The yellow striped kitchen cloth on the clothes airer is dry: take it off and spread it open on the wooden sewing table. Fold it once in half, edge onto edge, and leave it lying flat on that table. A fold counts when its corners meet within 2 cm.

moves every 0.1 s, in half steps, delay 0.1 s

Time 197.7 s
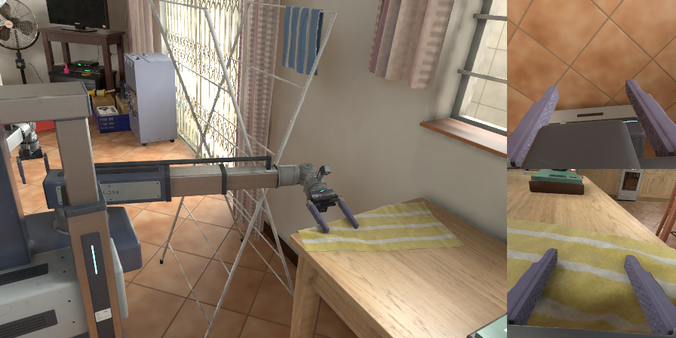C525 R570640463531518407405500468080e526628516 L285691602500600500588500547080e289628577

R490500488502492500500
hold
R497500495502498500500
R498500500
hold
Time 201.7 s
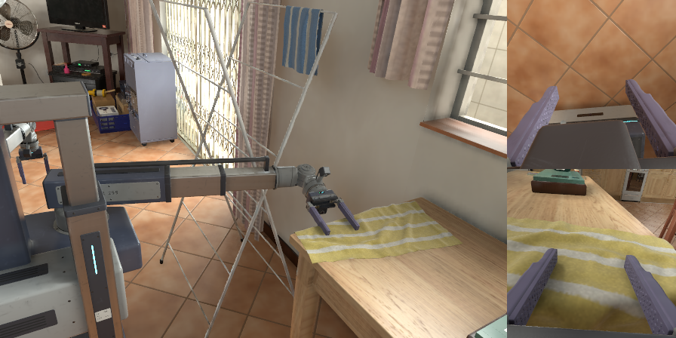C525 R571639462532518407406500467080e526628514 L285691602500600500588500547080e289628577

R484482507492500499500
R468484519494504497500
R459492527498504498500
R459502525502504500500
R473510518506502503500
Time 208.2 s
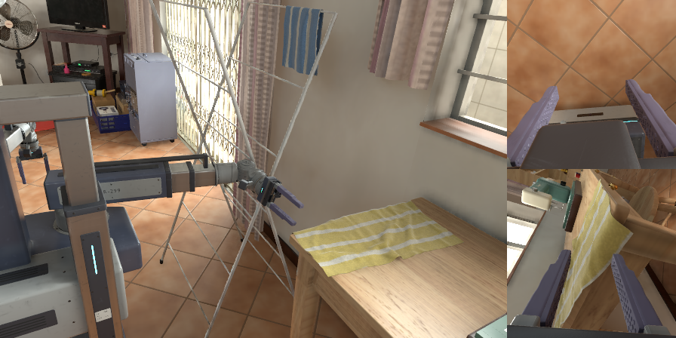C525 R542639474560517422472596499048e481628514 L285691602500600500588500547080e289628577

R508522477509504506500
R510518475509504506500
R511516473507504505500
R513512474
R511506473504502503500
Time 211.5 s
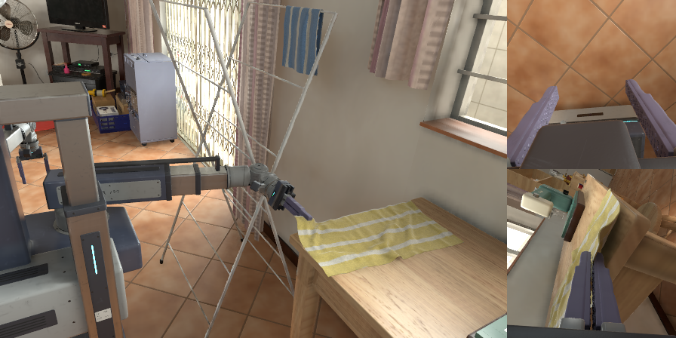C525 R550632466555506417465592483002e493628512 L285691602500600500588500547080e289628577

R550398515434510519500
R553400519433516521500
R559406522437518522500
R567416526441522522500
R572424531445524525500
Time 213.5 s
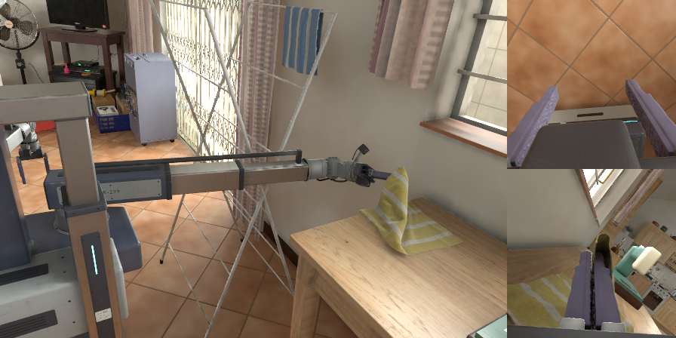C525 R622619496573485433441438449002e552628531 L285691602500600500588500547080e289628577

R518578515485482560500
R510562512487484549500
R507544509490488537500
R501524504
R500508502499498508500
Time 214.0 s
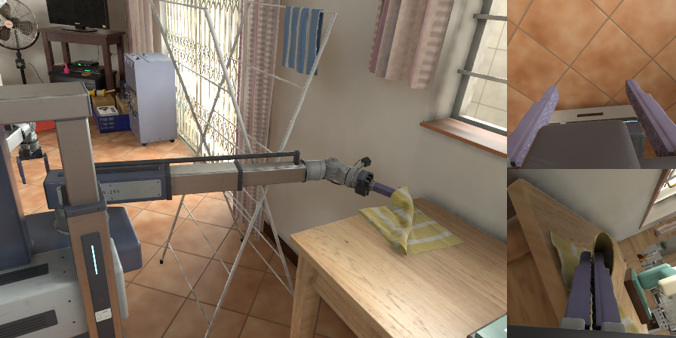C525 R626635499581511443478415453002e551628529 L285691602500600500588500547080e289628577

hold
hold
hold
R492482497502504490500
R487466492506512477500
R478444488511518461500
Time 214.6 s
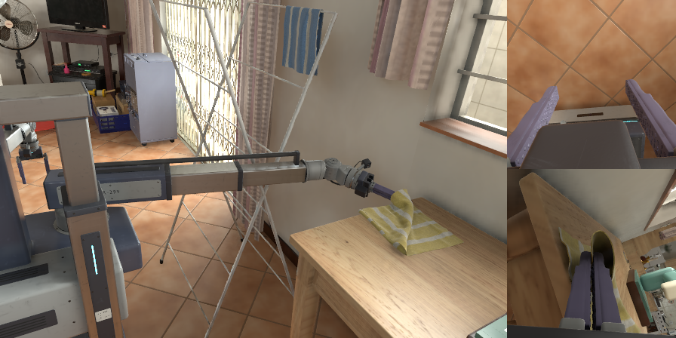C525 R625635499581510442475416452002e550628529 L285691602500600500588500547080e289628577

R468428484515524448500
R458418483515524438500
R452416484516522434500
R446418482514518433500
R438420481512514431500
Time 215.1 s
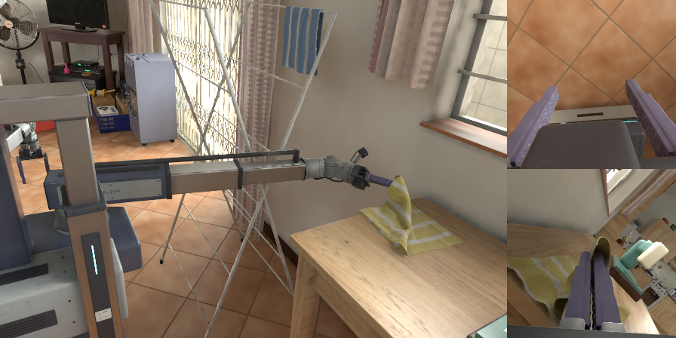C525 R617618495567484428433444451002e550628533 L285691602500600500588500547080e289628577

R427426477512508431500
R417434473512502431500
R410444468516496434500
R406456467517490438500
R405470465520484443500
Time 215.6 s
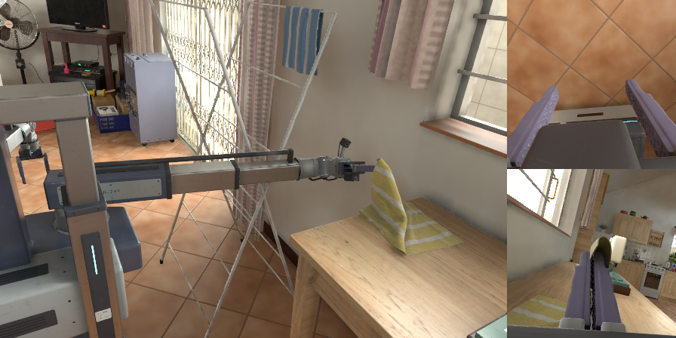C525 R598604489549460422414495449002e542628530 L285691602500600500588500547080e289628577

R403482465524480445500
R405498463529476448500
R407510463535472451500
R411524464540472456500
R414534467546472459500
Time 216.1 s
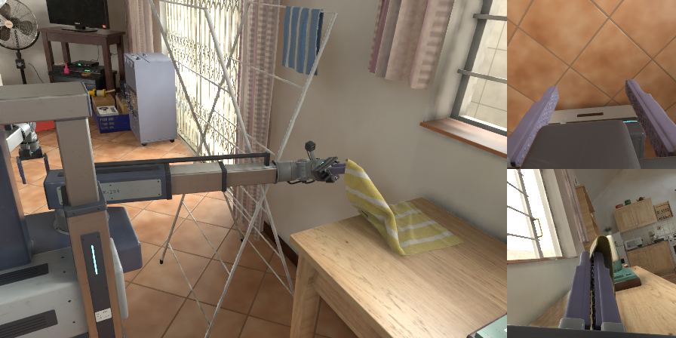C525 R575603480546459421434544439002e519628522 L285691602500600500588500547080e289628577

R416544469550472460500
R420548472551474462500
R435542478544480469500
R452532485534488480500
R475518492518494489500
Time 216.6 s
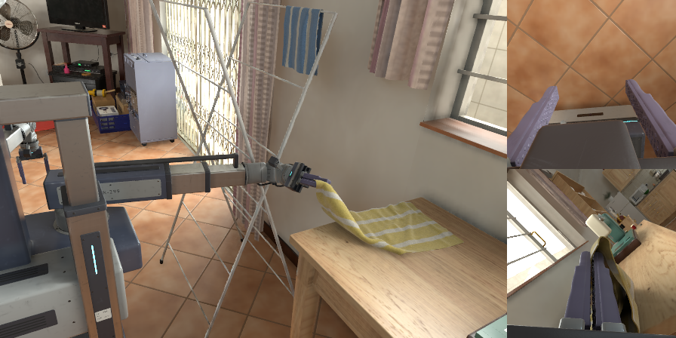C525 R557613473553476419465581453002e498628517 L285691602500600500588500547080e289628577

R489506496509498495500
hold
R498498500
hold
R506492501498500498500
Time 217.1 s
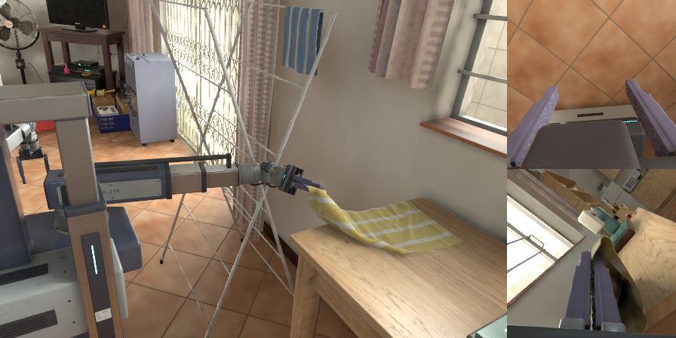C525 R555615473553479418468585457002e497628517 L285691602500600500588500547080e289628577

R520482503495502495500
R539470509492502490500
R558460514488504486500
R572454519487504481500
R577454522487502481500
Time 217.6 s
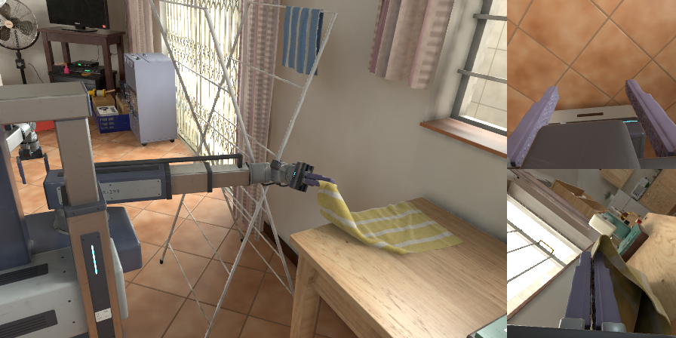C525 R566609475549469419475584452002e511628519 L285691602500600500588500547080e289628577

R577460524489502484500
R577466524490500486500
R581474526494500489500
R581484526497496491500
R582494529503494492500
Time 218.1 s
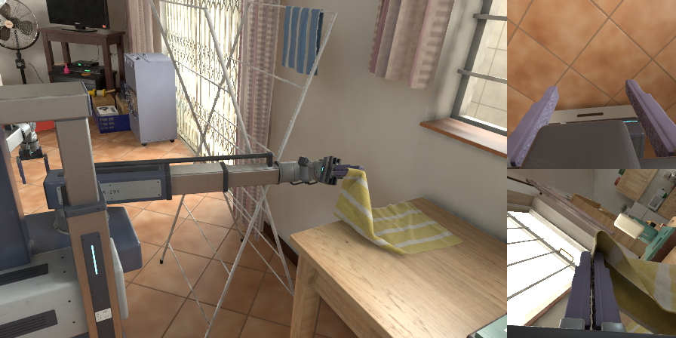C525 R586602481545458421484583447002e533628524 L285691602500600500588500547080e289628577

R582504529507490495500
R582514533513488498500
R580526532516484501500
R577536534522480504500
R574546529525476506500
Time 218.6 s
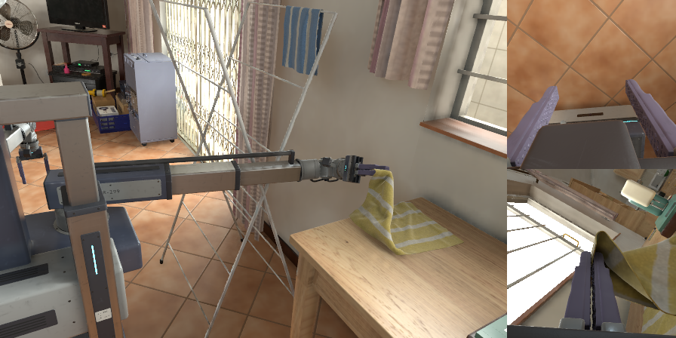C525 R606607489553466422490589455002e549628531 L285691602500600500588500547080e289628577

R568558528529474511500
R561570525532472516500
R550582525535470518500
R539590521539470523500
R526584517535476522500
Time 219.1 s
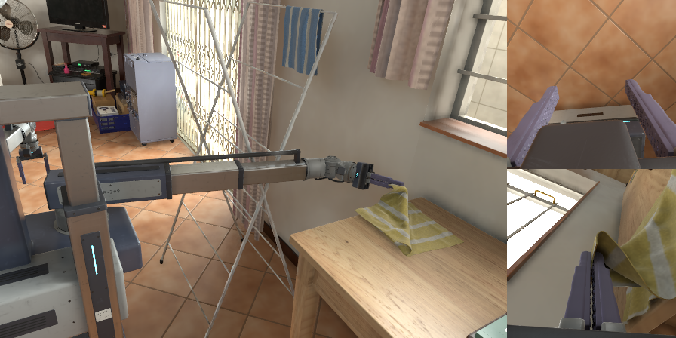C525 R621625496573495431486596478002e551628531 L285691602500600500588500547080e289628577

R514568515527482521500
R506544511518488513500
R501520504509494508500
hold
R498498500
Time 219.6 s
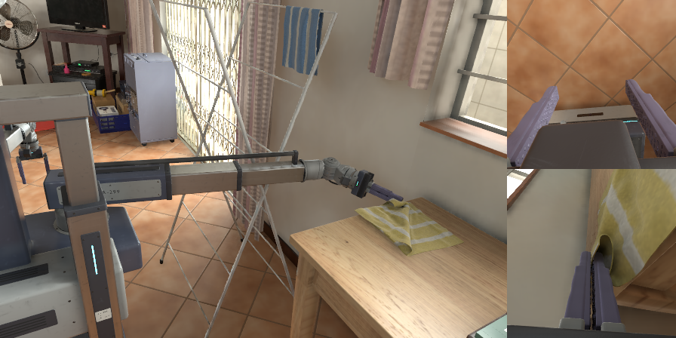C525 R623636498578512439477597489002e549628529 L285691602500600500588500547080e289628577

hold
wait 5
R490476496493506495500
R481454493484514489500
R468426488471522483500
R456408484463528479500
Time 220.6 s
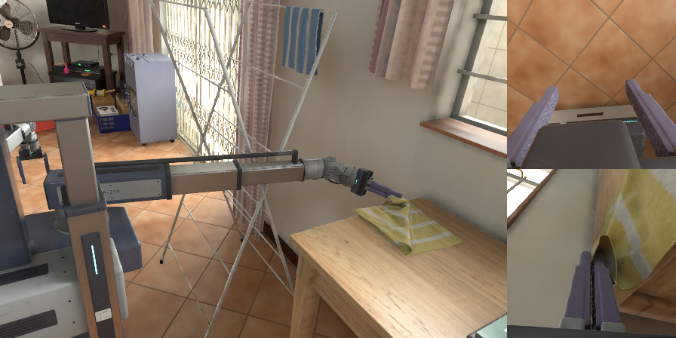C525 R620629496573501432482597481002e549628532 L285691602500600500588500547080e289628577

R445402480459532479500
R433404478461532481500
R423414476464530486500
R415426473468526488500
R412442468473522493500
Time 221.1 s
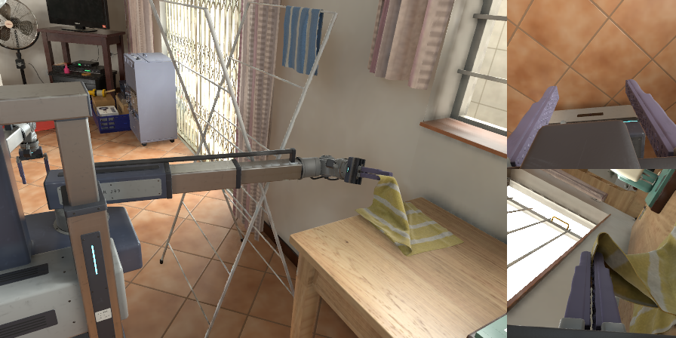C525 R604609491554469421487589456002e546628533 L285691602500600500588500547080e289628577

R409454464478518496500
R407468463484514499500
R407480463489510502500
R407496463497506506500
R409508464503502509500
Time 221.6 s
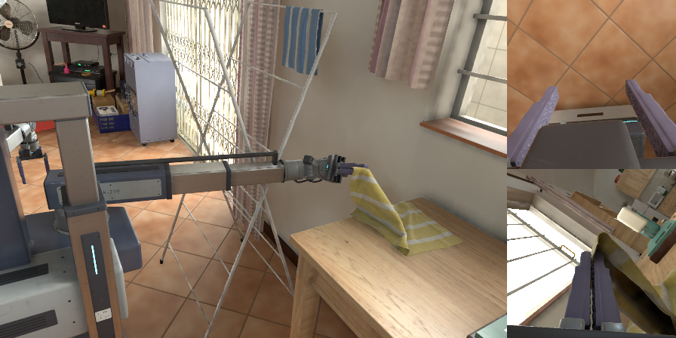C525 R581603482545460420481583447002e529628525 L285691602500600500588500547080e289628577

R411522464508500512500
R413532464512498514500
R418542467516496515500
R422546470517494517500
R435542476516496515500
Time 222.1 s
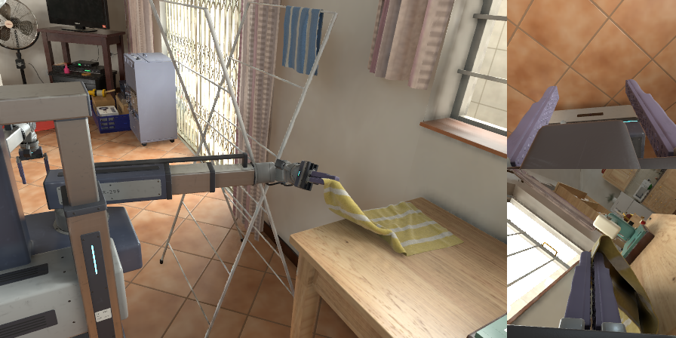C525 R561612474551473418472585455002e504628518 L285691602500600500588500547080e289628577

R454532486512498510500
R489510496506500503500
R520488503496502497500
R551470511492504490500
R566462518488506488500
